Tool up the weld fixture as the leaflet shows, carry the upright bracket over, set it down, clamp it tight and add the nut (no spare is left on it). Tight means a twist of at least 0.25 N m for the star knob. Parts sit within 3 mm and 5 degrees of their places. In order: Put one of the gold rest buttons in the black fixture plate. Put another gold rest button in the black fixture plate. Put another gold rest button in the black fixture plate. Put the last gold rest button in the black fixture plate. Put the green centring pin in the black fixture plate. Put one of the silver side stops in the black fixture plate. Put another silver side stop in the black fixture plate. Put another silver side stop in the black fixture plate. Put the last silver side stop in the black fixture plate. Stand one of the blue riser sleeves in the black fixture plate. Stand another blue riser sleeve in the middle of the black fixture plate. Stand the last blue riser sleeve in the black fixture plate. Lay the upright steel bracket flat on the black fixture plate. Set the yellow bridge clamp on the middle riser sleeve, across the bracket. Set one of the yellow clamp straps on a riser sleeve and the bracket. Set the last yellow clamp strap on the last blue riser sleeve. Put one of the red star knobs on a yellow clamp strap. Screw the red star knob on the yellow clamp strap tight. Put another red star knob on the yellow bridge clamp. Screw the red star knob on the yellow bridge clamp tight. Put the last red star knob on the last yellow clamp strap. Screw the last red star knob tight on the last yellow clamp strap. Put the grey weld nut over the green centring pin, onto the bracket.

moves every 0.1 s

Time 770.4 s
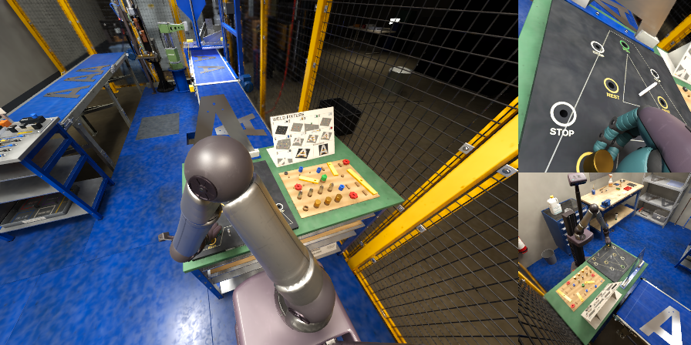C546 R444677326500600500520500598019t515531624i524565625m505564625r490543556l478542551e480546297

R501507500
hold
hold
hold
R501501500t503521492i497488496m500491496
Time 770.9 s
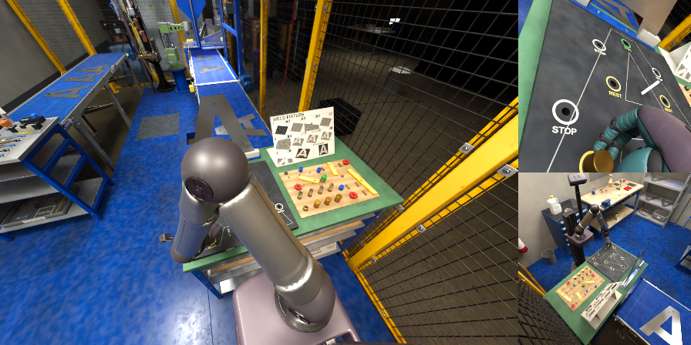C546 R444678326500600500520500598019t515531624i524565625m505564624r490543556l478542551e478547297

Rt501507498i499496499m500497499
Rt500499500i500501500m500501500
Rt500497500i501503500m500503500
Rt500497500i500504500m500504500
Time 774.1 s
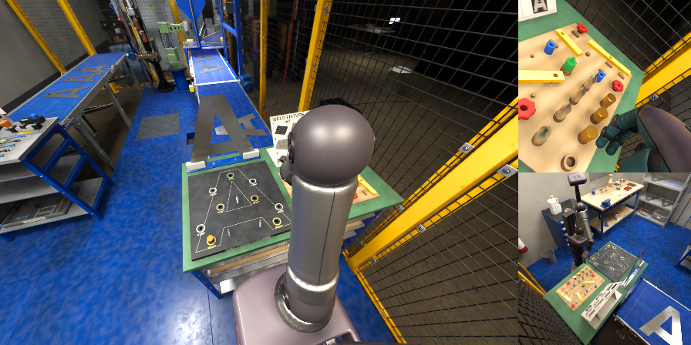C546 R548654365499600499594501534039t515520624i523574626m506574625r490541566l479539559e516534296

R558514520500516499500
R547526516501513499500
R530533510501508500500
R516533505
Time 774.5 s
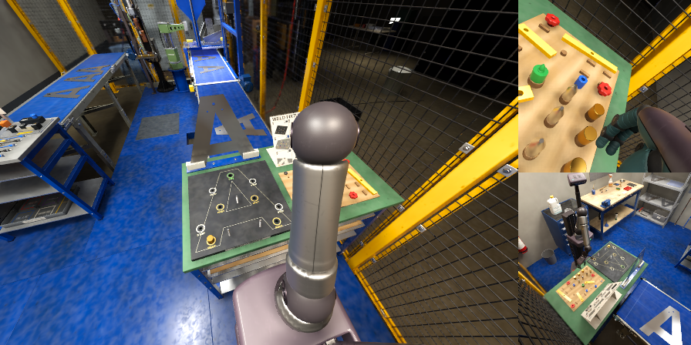C546 R564661371499600499598501519039t515520624i523574626m506574625r490541566l479539559e519540310

R507523501501502500500
hold
hold
hold
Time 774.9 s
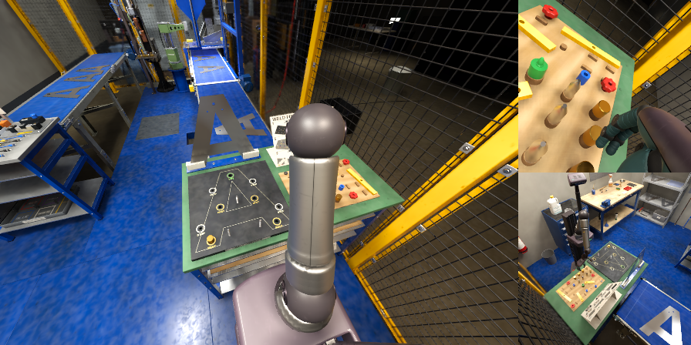C546 R566667371499600500598501518039t515520624i523574626m506574625r490541566l479539559e518543316

hold
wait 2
R499512498
R499523498
R499531498
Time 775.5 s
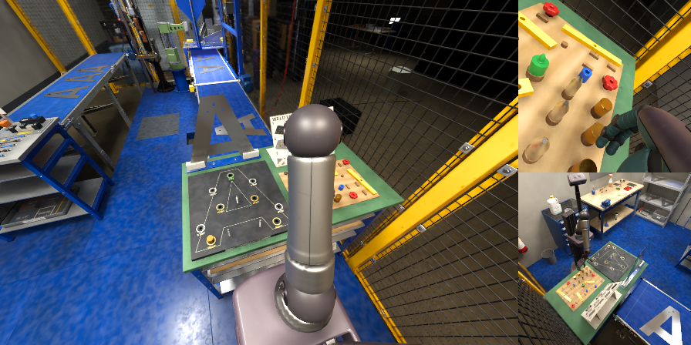C546 R566668371500600500598500518039t515520624i523574626m506574625r490541566l479539559e517545319

R500530499
R500521499
hold
hold
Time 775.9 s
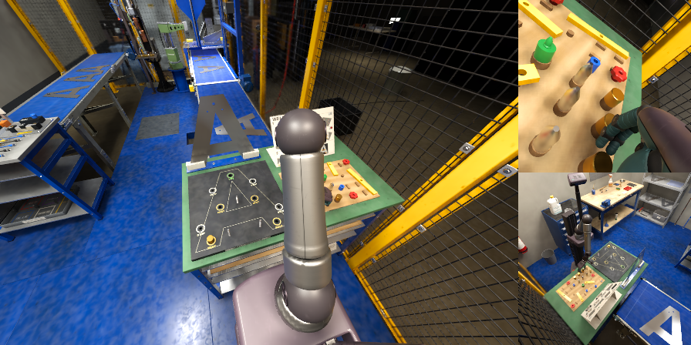C546 R566678371500600500598500518039t515520624i523574626m506574625r490541566l479539559e515550325

Rt500505501i500492500m500494500
R500500499t500511501i500486500m500488500
Rt500511500i500487499m500488500
Rt500506500i500495500m500494500
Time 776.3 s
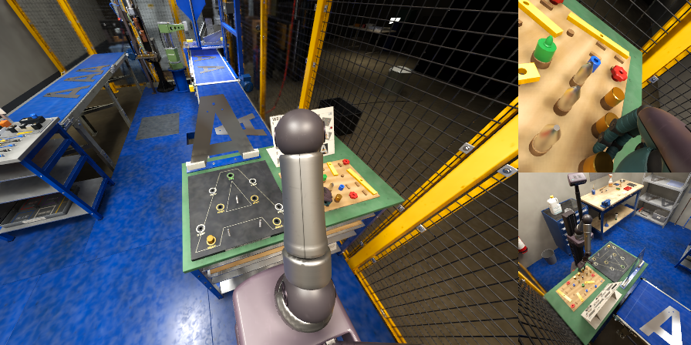C546 R565678371500600500598500518024t515527625i524565626m506565626r490541566l479539559e514550325

Rt501506498i499494498m500498498
Rt502518494i498489496m500493496r500500498l500501498
Rt503529489i497484494m500487494r500500497l501500497
Rt504532488i497482494m499486494l501500497
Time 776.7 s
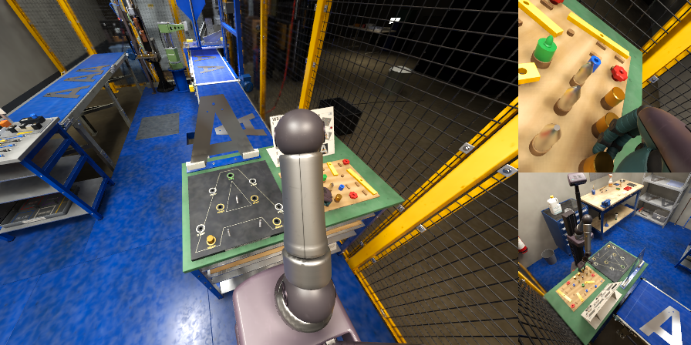C546 R565678371499600500598500518020t514529624i524563626m506564625r490541564l479539558e514550325

Rt504531488r500500497l501501498
Rm499486494r500500497l500500498
Ri497482493l500500498
Rr500500497l500500498
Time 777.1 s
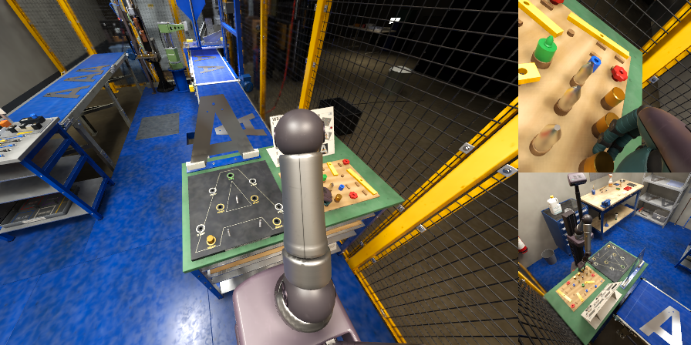C546 R565678371500600500598500518019t514529624i524563626m505563625r491540561l479539555e514550325

hold
Rr499501497l500501498
hold
hold
Rr500501498l500501499
R499499499
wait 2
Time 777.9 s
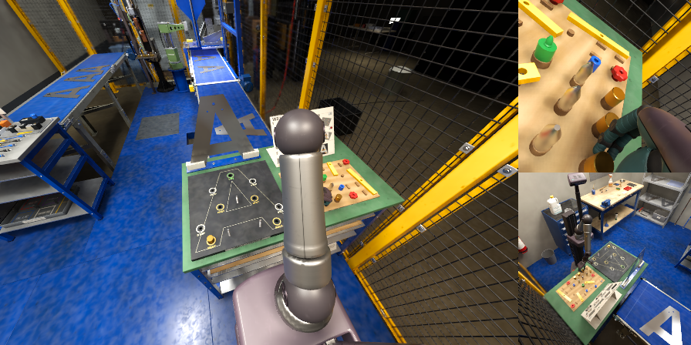C546 R565678371500600500598500518019t514529624i523563626m505563625r490542556l478541551e514550325

R499489498
R500479498
R500466498
R499458499e514475465
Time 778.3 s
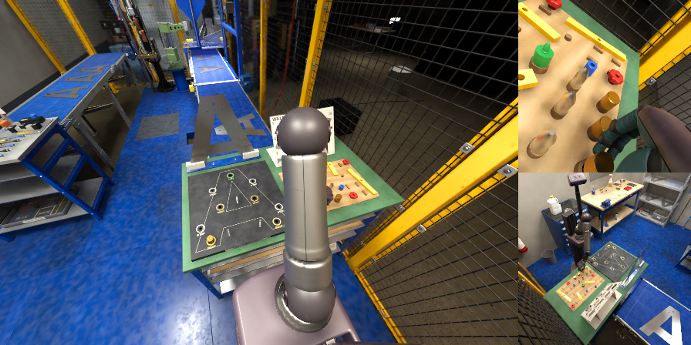C546 R565673370500600500598500518019t514529624i523563626m505563625r490542556l478541551e516547321

R493449499500498500500e513473456
R485445499500495500500
R467455498499490500500
R450471497499486500500
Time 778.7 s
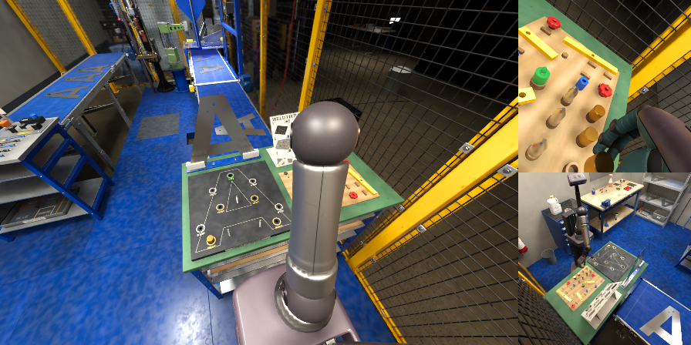C546 R561657371500600500598500522019t514529624i523563626m505563625r490542556l478541551e518538306

R437486497500482500500
R432495497500480500500
R431498497500480500500
R431499497500480500500
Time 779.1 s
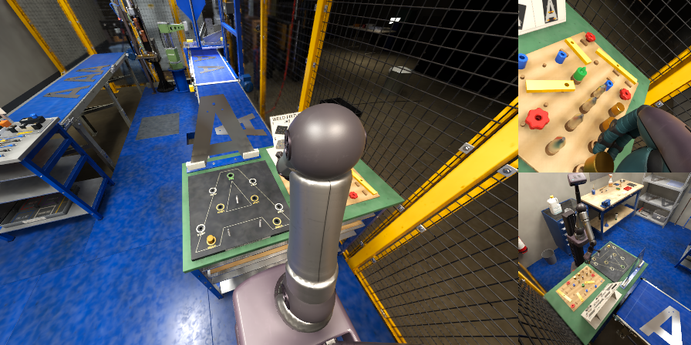C546 R540653370500600500591500542019t514529624i523563626m505563625r490542556l478541551e515535298

R431499496500480500500
R431499497500480501500
R431499496500480501500
R430499496500479501500
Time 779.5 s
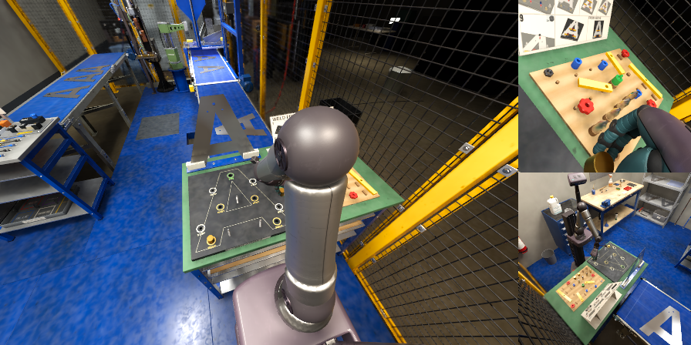C546 R520653370500600500581500559019t514529624i523563626m505563625r490542556l478541551e512534295

R430499497500479500500
R431499497500480500500
R431499497500480500500e489503505
R431499497500480501500
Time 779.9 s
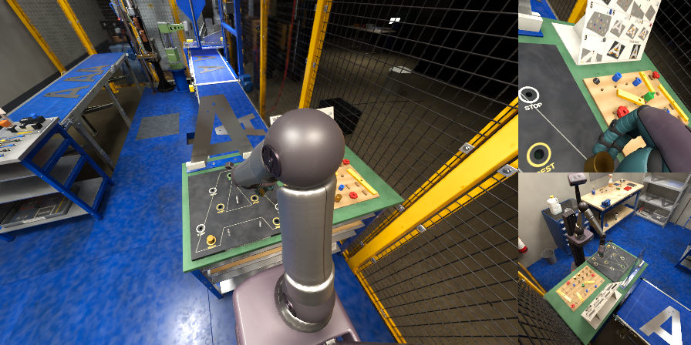C546 R494653369501600500563500578019t514529624i523563626m505563625r490542556l478541551e508535295

R431499496500479501500
R431499496500479501500
R431499496500480501500
R432501497500480501500
